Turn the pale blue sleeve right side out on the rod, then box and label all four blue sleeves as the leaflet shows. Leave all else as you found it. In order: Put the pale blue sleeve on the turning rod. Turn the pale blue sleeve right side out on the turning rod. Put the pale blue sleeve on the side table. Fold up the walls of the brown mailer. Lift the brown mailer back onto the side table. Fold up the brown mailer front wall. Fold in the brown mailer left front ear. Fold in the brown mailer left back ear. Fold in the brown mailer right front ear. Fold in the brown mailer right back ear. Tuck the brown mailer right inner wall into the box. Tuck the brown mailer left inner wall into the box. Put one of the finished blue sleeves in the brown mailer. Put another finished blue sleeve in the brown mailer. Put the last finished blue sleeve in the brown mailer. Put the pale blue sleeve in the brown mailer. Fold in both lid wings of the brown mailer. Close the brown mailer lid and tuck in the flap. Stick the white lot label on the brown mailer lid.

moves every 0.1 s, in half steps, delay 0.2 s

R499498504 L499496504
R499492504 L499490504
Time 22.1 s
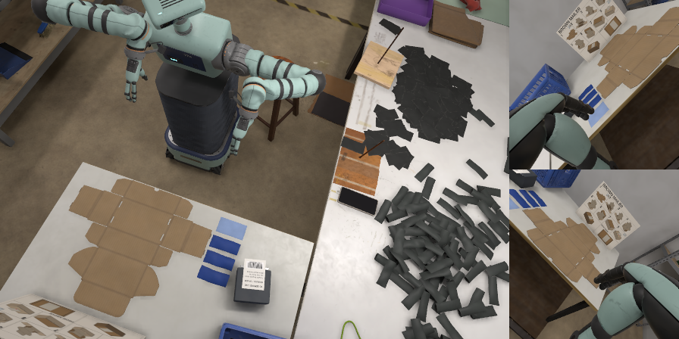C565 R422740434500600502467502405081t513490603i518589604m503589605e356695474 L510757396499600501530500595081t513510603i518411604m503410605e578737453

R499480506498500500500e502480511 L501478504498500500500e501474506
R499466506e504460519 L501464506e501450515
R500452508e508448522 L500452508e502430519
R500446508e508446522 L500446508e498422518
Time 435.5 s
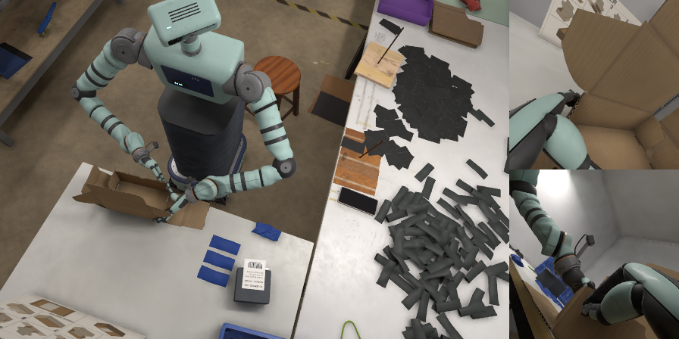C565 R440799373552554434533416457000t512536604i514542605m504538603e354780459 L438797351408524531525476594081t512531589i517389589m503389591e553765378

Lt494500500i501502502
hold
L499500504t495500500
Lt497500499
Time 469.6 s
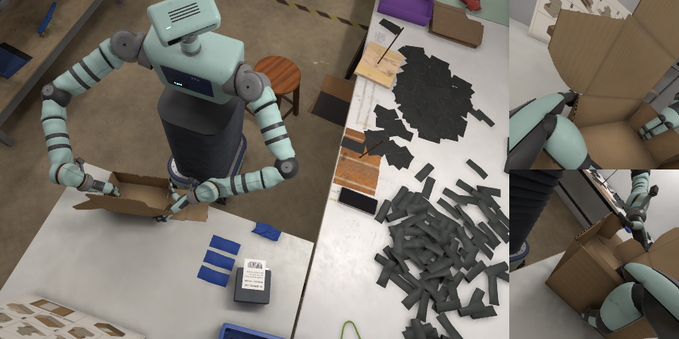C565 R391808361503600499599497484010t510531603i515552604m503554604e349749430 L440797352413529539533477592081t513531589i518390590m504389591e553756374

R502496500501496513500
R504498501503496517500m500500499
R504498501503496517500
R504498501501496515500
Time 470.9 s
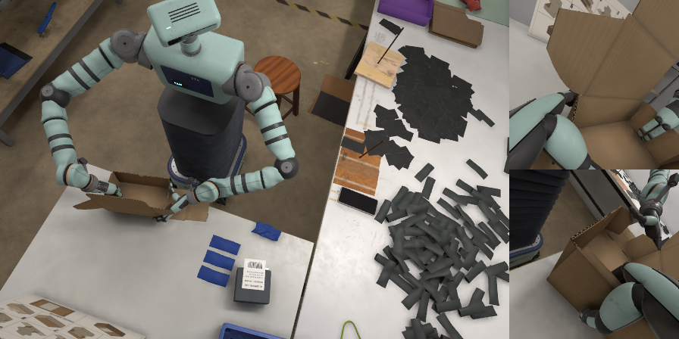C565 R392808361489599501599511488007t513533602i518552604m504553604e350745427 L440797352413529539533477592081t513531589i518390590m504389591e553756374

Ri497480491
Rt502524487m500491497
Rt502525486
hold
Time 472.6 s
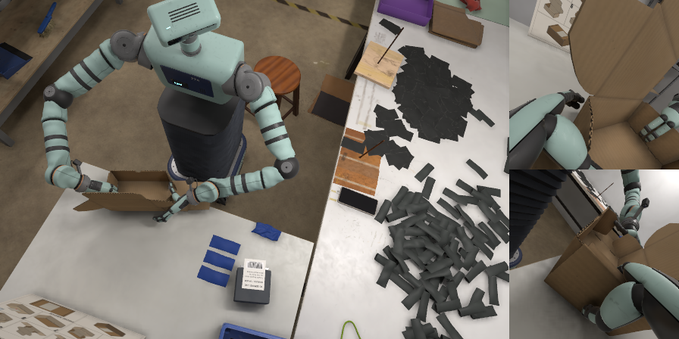C565 R392808361516599498598484488003t512535602i519550604m504552604e350752431 L440797352413529539533477592081t513531589i518390590m504389591e553756374

Rt505524487i498481491m500490495
hold
hold
R502496502501500506500
R503496503499500512500
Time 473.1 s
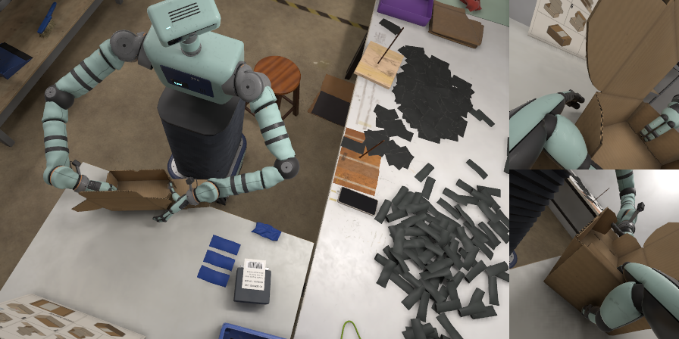C565 R392808361518598497598482488003t512535602i518550604m505552604e350752431 L440797352413529539533477592081t513531589i518390590m504389591e553756374

R503494503499500514500
R503494503499500514500
R503494503501500515500
R502494502501500513500 L504496501
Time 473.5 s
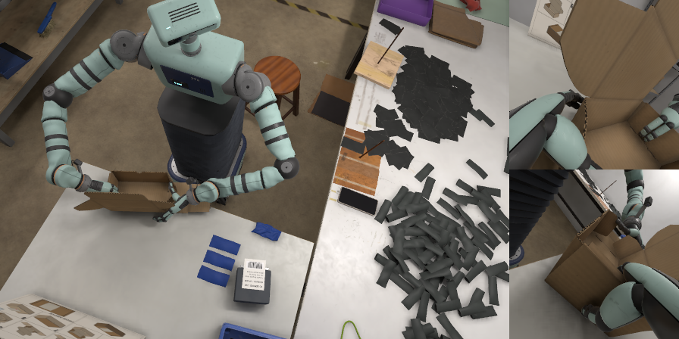C565 R392808361508600497599492489003t512535602i518550604m505552604e349750431 L440797352413529539533477592081t513531589i518390590m504389591e553756374

R502494502498500508500 L517492497
L531484496
R502498502500500500500 L541478499
L545474499
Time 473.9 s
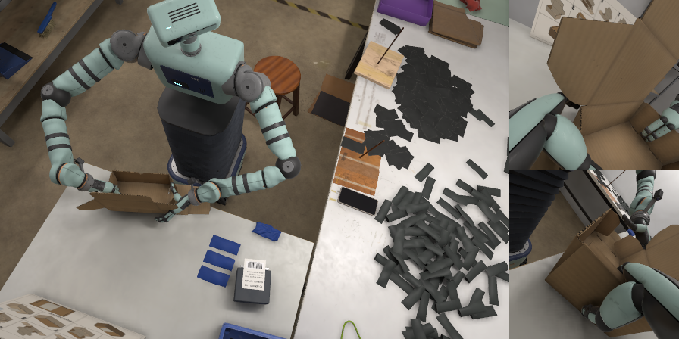C565 R392808361501600497599498488003t512535602i518550604m505552604e349748430 L443796351412529538533477592081t513531589i518390590m504389591e556754375

R502496502500506500500 L548464504
R500496502500512500500 L551452511
R500498502500514500500 L548446512
R500498502500514500500 L542448513
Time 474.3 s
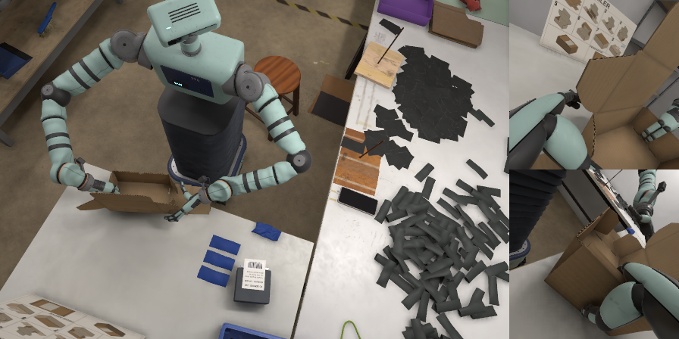C565 R392808361501600497599498484003t512535602i518550604m505552604e348748431 L454788352412530538532477592081t513531589i518390590m504389591e566745378

R500496502500514500500 L525468509
R502496502500512500500 L509488504
R502498502500508500500t507524488m500489495
hold
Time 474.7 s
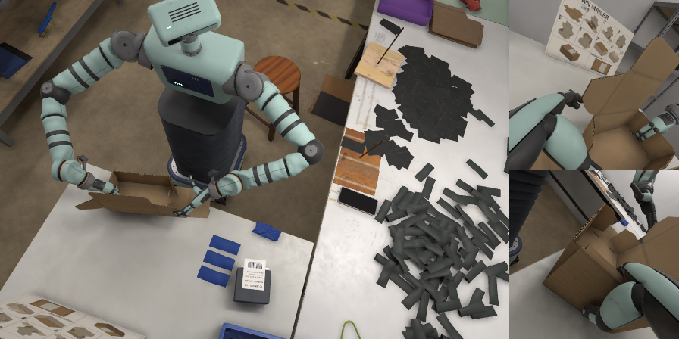C565 R392808361501600497597498474004t511534602i518549604m505552604e347749433 L460782353412529538533477592081t513531589i518390589m504389591e571738380

hold
hold
R500500502t506520490i499485493m499491496
R500506502t506516493i499488495m499493497
R500510502t506513495i499490496
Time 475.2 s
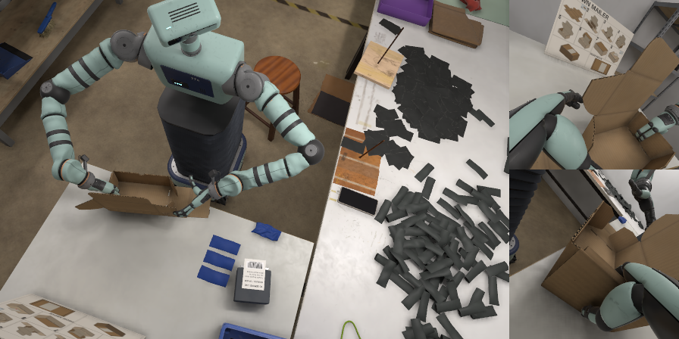C565 R392808361501600497596498473004t512534603i517549604m505552604e347749433 L460782353413529539533477592081t513531589i518390589m504389591e571738380

R500512500t506511496i500492497m500494497
R500514500t506510496i500493497
R500514502t506510496i500494498m500495498
R498514502i500495498m500497499
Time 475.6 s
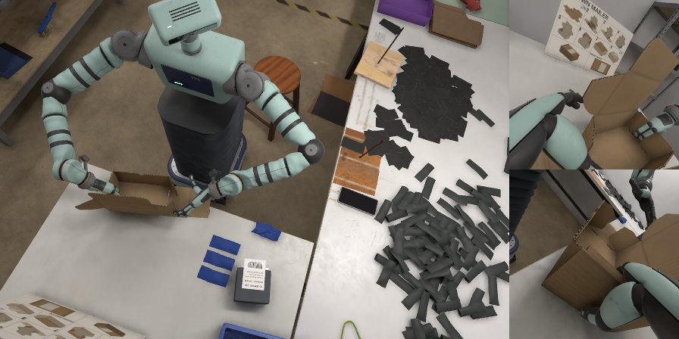C565 R392809361501600497596498473005t512532603i517548604m505551603e348749433 L460781353412529539533477592081t513531589i518390589m504389591e571738380

R498514502t505510497i500496499
Rt504509497
R497514503
R499514504m500498500
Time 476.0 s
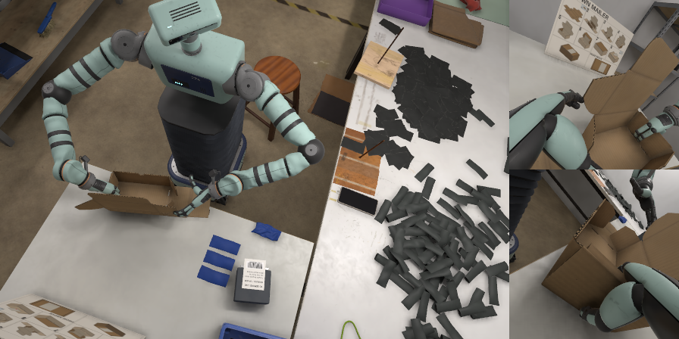C565 R392809361501600497596498473005t513532603i517548604m505551603e348750433 L460782353412529539533477592081t513531589i518390589m504389591e571738380

R499514504i499496499
hold
Rt501511496i500496499m499499500
hold
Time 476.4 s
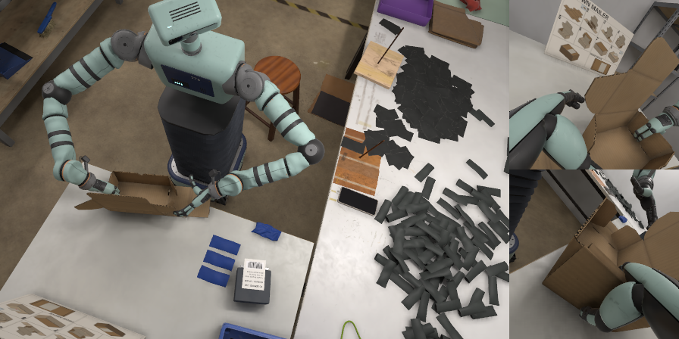C565 R392810361501600497596498473006t513532603i517549604m504552604e348750433 L460782353412529539533477592081t513531589i518390589m504389591e571738380

hold
R500516502t502509497i500497499
R500522502t502508497i500498499m500499500
R499524504t501508498
R497524503t501507498
R498526502
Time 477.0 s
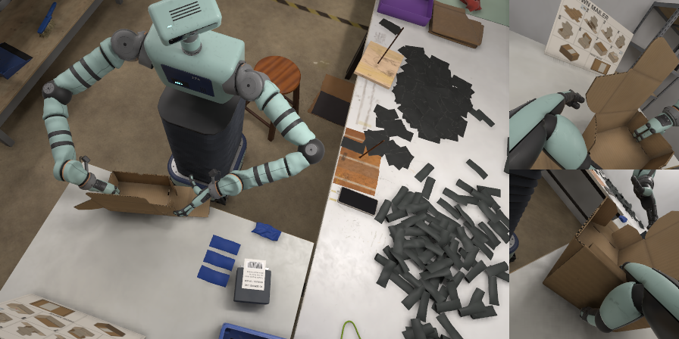C565 R392810361501600497596498473006t512532603i517549604m504552604e348750433 L460781353412529539533478592081t513531589i518390589m504389591e571738380

R499528504i500499500
hold
R497528503
hold
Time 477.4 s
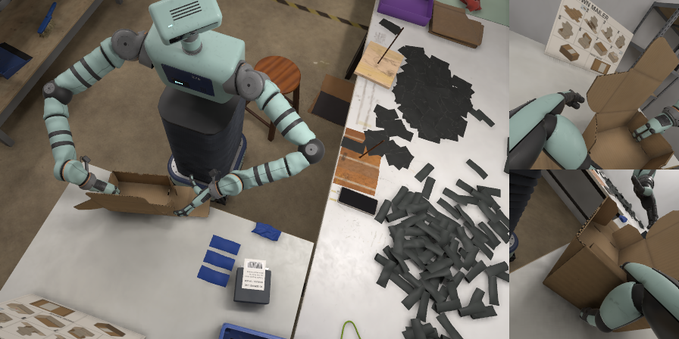C565 R392810361501600496596498473006t512531603i517549604m504552604e348750433 L460781353412529539533478592081t513531589i518390589m504389591e570738380

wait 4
R497530503
hold
hold
R497524503t502514495i500495498m500497499
R497516503t504523489i500489495m500494498
R497512503t504524489i500488495
R499508504t504524488i499487494m500493497
R499506504
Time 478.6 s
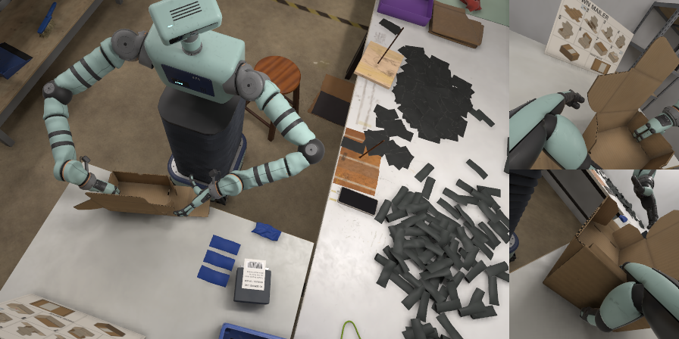C565 R392810361501600497596499473005t512532603i518548603m504552604e348750433 L460782353412529539533477592081t513531589i518390589m504389591e571738380

R499504504t504524488
hold
hold
Li500501501
Lt500496504i500505505m500503502
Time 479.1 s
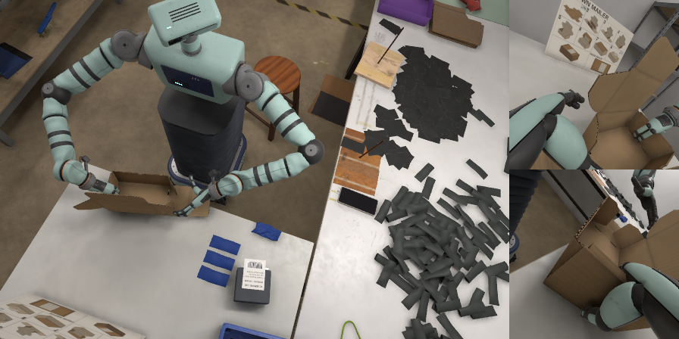C565 R392810361501600497596499473004t512533603i517548603m504552604e348750433 L460781353412529539533477592081t513531589i518390590m504389591e571738380

Lt501490509i500509509m500510508
Lt501484512i500515511m500513510
Lt502484510i500516510m500513510
Li500512506m500512507
Lt499494502m500509504
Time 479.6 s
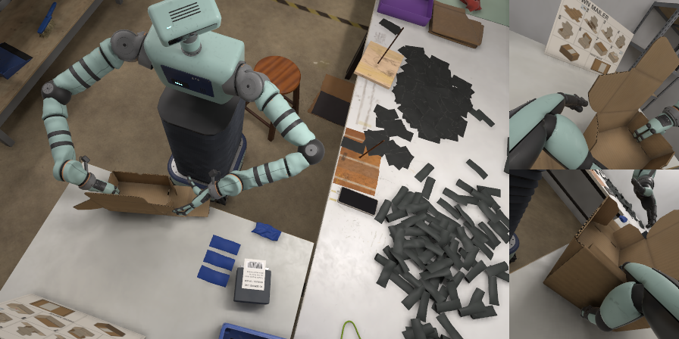C565 R392810361501600497596499473004t512533603i517548603m503552604e348750433 L460781353412529539533477592081t514519599i518402600m504400600e571738380

Li500503501
hold
Lt499500500
hold
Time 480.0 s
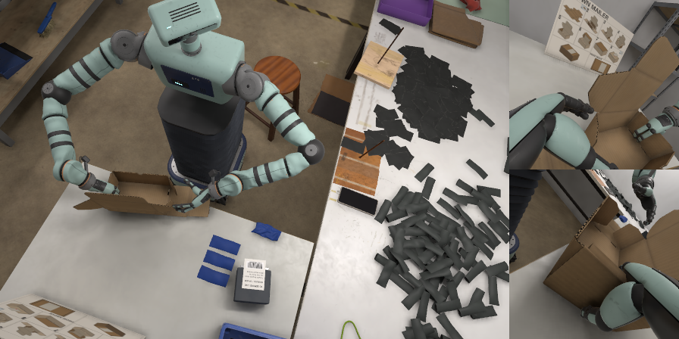C565 R392810361501600497596499473004t512533603i517548603m503552604e348750433 L460781353412529539533477592081t513510603i518411604m504410605e571738380

hold
hold
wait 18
L498496508483512492500t500497501i500503501m500503500
L495494515466524485500t500494501i500506501m500504500
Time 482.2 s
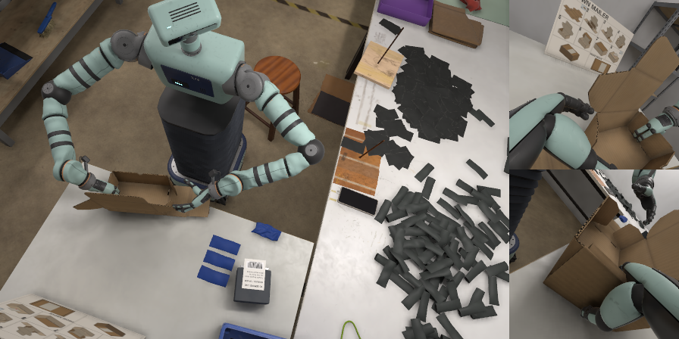C565 R392810361501600497596499473004t512533603i517548603m503552604e348750433 L460781353412529539533477592081t513510603i518411604m504410605e571738380

L494494519463528484500t500494501m500506500
L494496517463528484500t500491502i500505502m500502501
L493496513461528483500t500497500i500503500m500502500
L492496509461528483500t500496500i500503500m500502500
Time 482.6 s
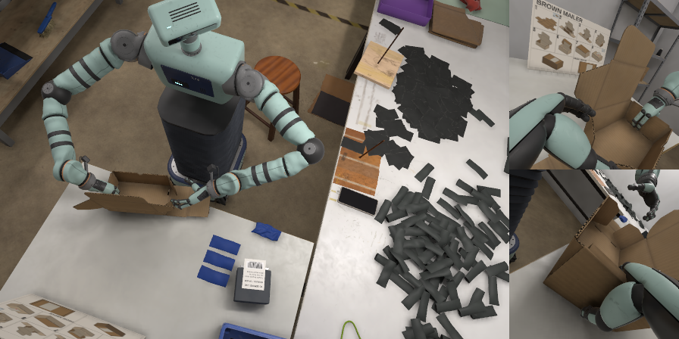C565 R392810361501600497596499473004t512533603i517548603m503552604e348750433 L459782356425549544549497587075t513504604i518417606m504416605e568730377

L491498504463528482500t500488501i500508500m500506500
L489498502463528482500t500499500i500501499m500504500
L489496502463528484500t500503499
L487496501461528483500t500505499m500501500
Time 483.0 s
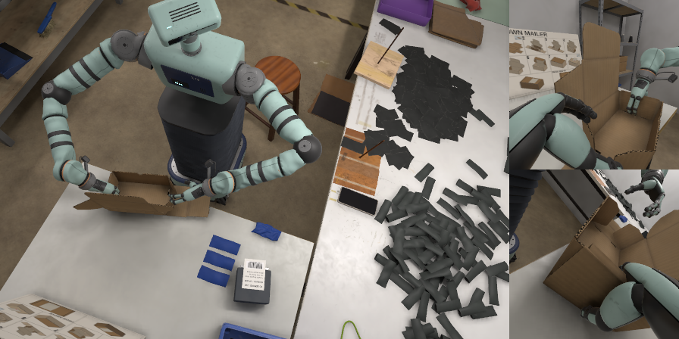C565 R392810361501600497596499473004t512533603i517548603m503552604e348750433 L458782357442571540567514573061t513495605i518424606m504420605e561720373

L488496498461528482500i500499500
L488496498463528482500m500501500
L488498498463528482500
L486500497463528484500t500499500i500501500m500501500
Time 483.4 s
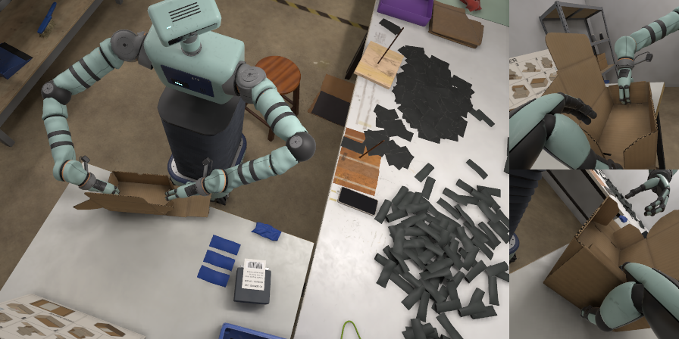C565 R392810361501600497596499473004t512533603i517548603m503552604e348750433 L456782356459587528583523551067t513500604i518421605m504421605e553710370

L486498499463526484500
L488498499463526484500t500499500
L488500499463526484500t500499500i500501500m500501500
L488502499464526484500t500499500
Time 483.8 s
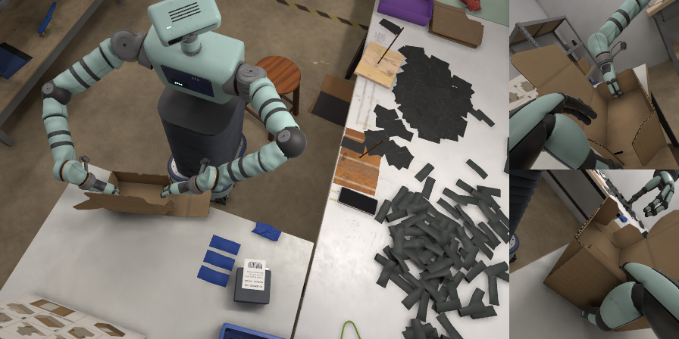C565 R392810361501600497596499473004t512533603i517548603m503552604e348750433 L454783355472595511593524529065t513499604i518422605m504422605e546703368

L488504499466524485500i500501500m500501500
L486506497468524485500t500499500i500501500
L484510497470522486500m500501500
L482516496474518488500e443484498
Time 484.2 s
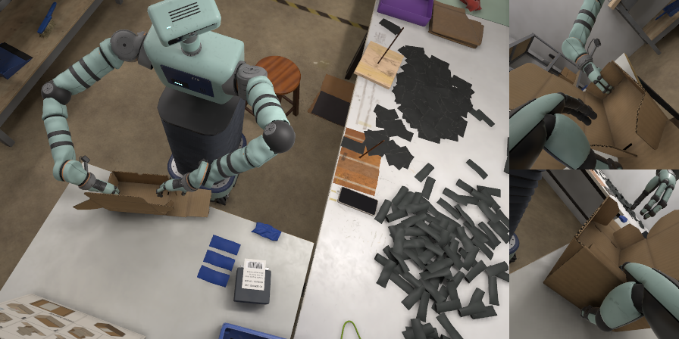C565 R392810361501600497596498473004t512533603i517548603m503552604e348750433 L451784353484598486599516502063t513499604i518423605m504422605e533694368

L481526494483512492500
Rt503523488 L481534494493506496500
L487536493496502499500
L493534492
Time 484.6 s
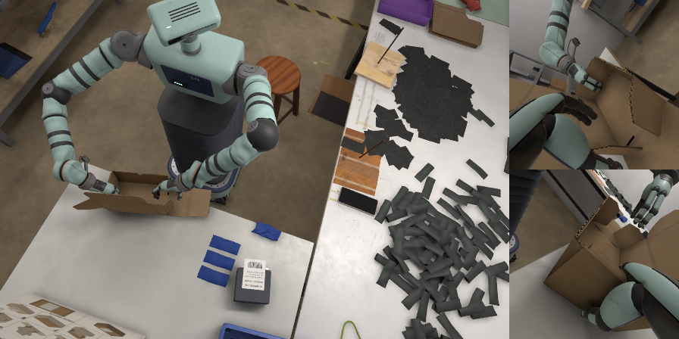C565 R392810361501600497596498473004t512533603i517548603m503552604e348750433 L447790351489596475599509491062t513498604i518423605m504423605e523695367

L497532493
L499528496
L500516500
hold
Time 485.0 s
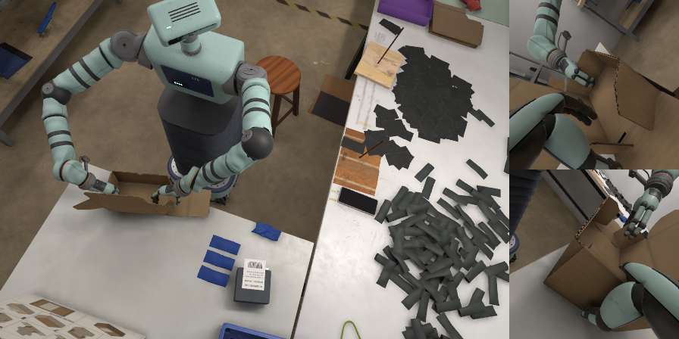C565 R392810361501600497596498473004t511533603i517548603m503552604e348750433 L446798350489596474599509490062t513498604i518423605m504423605e521702364

hold
hold
L498498500t500496500i500504500m500503500
L496498499t500491500i500509500m500508500
L494496501t500488500i500512500m500512500
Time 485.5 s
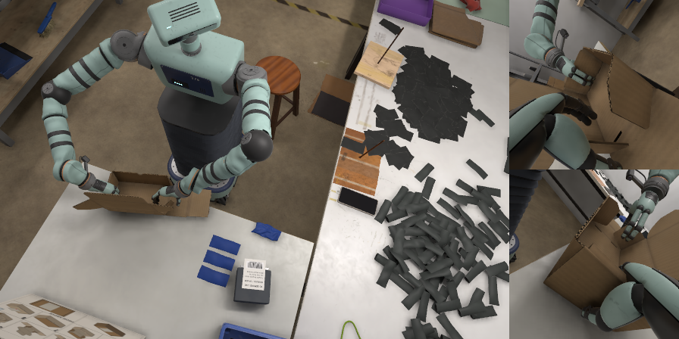C565 R392810361501600497596498473004t511533603i517548603m503552604e348750433 L446798350488596474599509490062t513498604i518423605m504423605e521703364

L493496503t500494500i500504500m500502500
L494498501t500499500i500501500m500501500
L496498501t500496500i500505500m500505500
L496498501t500491500i500511500m500512500
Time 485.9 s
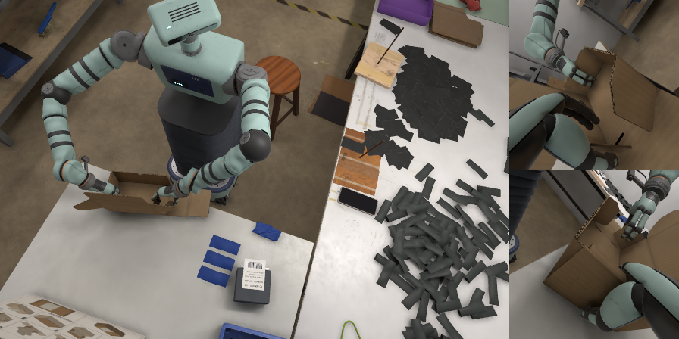C565 R392810361501600497596498473004t511533603i517548603m503552604e348750433 L445798350488596474599509490043t513488604i517433605m504431605e520703364

L496498501t500496500i500505500m500505500
L496498501t500496500i500505500m500505500
L495498503t500496500i500505500m500505500
hold
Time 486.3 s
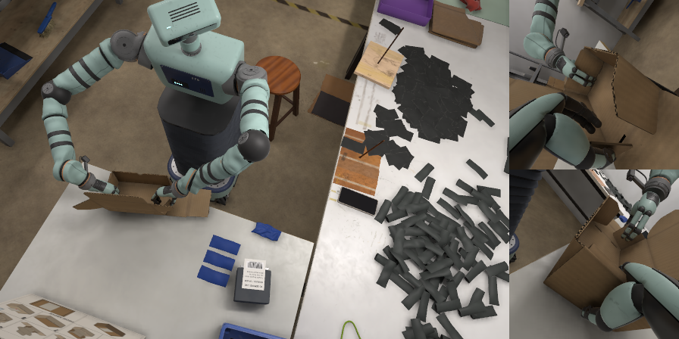C565 R392810361501600497596498473004t511533603i517548603m503552604e348750433 L444798349488596474599509490030t513483605i517441605m504439605e519703364

Lt500495500i500505500m500505500
Lt500495500i500505500m500505500
Lt500495500i500505500m500505500
Lt499495500i500505500m500506500
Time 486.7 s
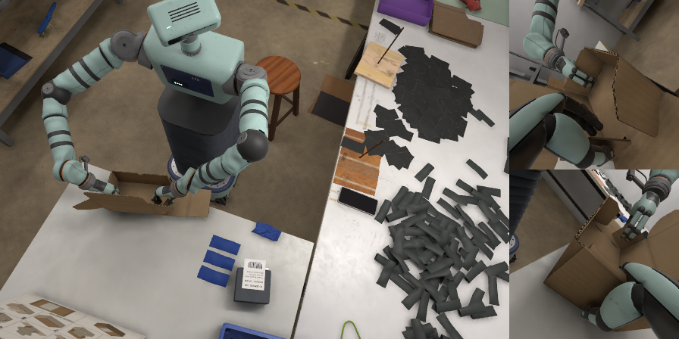C565 R392810361501600497596498473004t511533603i517548603m503552604e348750433 L443798350488596474599509490021t513479605i517446605m504445606e518703364

Lt499495500i500505500m500506500
Lt500494500i500505500m500506500
Lt500499500i500506500m500506500
Lt500496499i500503499m500501499
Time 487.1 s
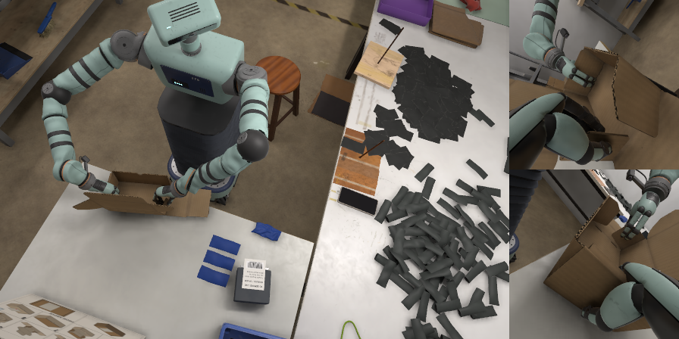C565 R392810361501600497596498473004t511533603i517548603m503552604e348750433 L443798350488596474599509490009t513474605i517453606m504452606e518703364

Lt501488496i500506497m500502498
Lt502476491i499513493m500507496
Lt503471486i498517491m500510495
Lt503474487i498518491m500510495
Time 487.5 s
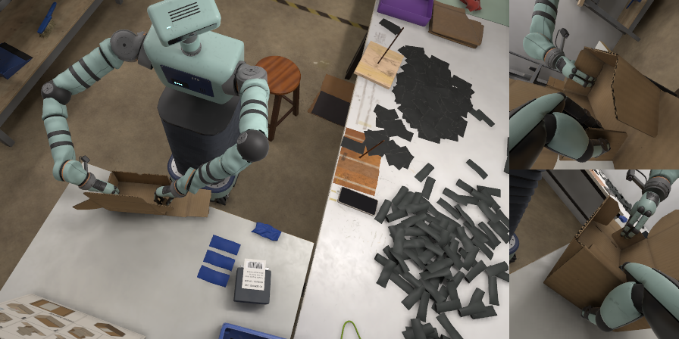C565 R392810361501600497596498473004t511533603i517548603m503552604e348750433 L443798350488596474599509490001t513470604i517457605m504456605e518703364

hold
Lm502510495
L500496500
hold
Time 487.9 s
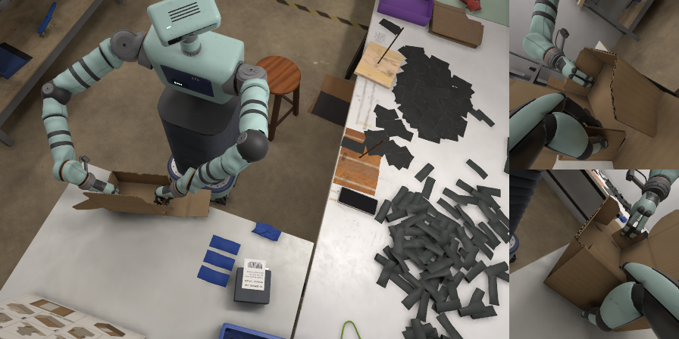C565 R392810361501600497596498473004t511533603i517548603m503552604e348750433 L443798350488596474599509490000t512467604i518458605m501457605e518703364

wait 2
L502504500
L502512500
L500516502
L500518502
L500514502
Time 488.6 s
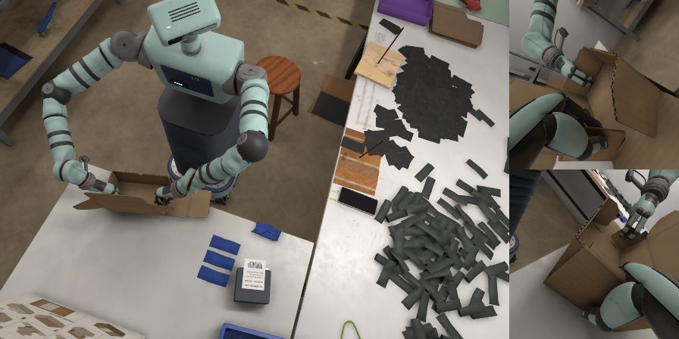C565 R392810361500600497596499473004t511533603i517548603m503551604e348750433 L443800350488596474599509490000t512467604i518458605m502457605e518705363

Rt505524488i500488495m500494498 L500504502
L500502502
L501504504
L501506504
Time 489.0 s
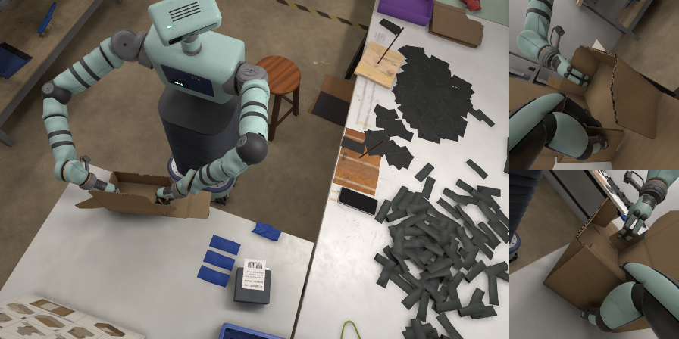C565 R392810361499600497596500473004t511532603i517548603m503551604e348749433 L443802350488596474599510490000t512467604i518458605m502457604e518706363

L501506504
L501504506
hold
L499504504i498518490m503510494
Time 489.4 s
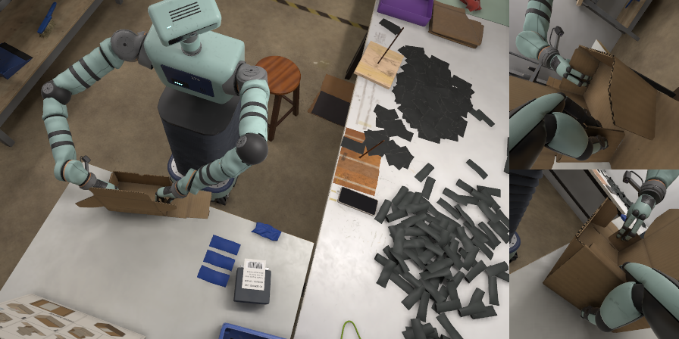C565 R392810361499600497596500473004t512532603i518548604m503551604e348749433 L443802351488596474599510490000t512467604i518458605m502457604e518706363

L500506502
hold
hold
hold
